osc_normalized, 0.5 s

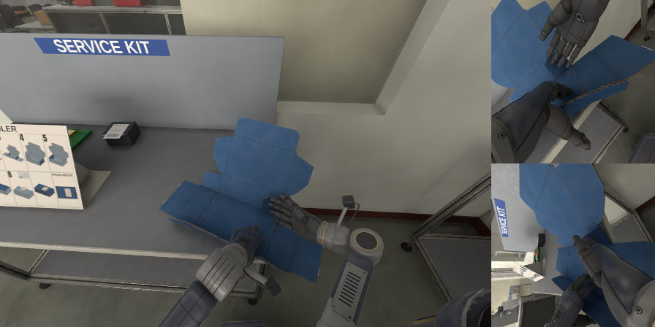R 396 -86 976, 4 100 4, 85 -2 -53, 29, tips 55 103 75, 26 143 97, 5 153 102, -18 145 98, -40 123 85. L 335 -29 864, 5 -2 -100, -89 45 -5, 96, tips 15 12 123, 21 -106 124, 4 -107 125, -12 -106 122, -28 -104 103. Base. Camera 111 -4 1475, 71 -3 -71, -5 -100 0

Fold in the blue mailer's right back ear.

[0.090, 0.031, -0.021, 0.029, 0.009, -0.087, 0.38, 0.000, 0.000, 0.000, 0.000, 0.000, 0.000, -0.007, 0.001, 0.007, 0.000, 0.000, 0.000, 0.000, 0.000, 0.000, 0.000, 0.000, 0.000, 0.000, 0.000, 0.000, -0.85, 0.000, 0.000, 0.000, 0.000, 0.000, 0.000, 0.000, 0.000, 0.000, 0.000, 0.000, 0.000, 0.000, 0.000, 0.000, 0.000, 0.000, 0.000]
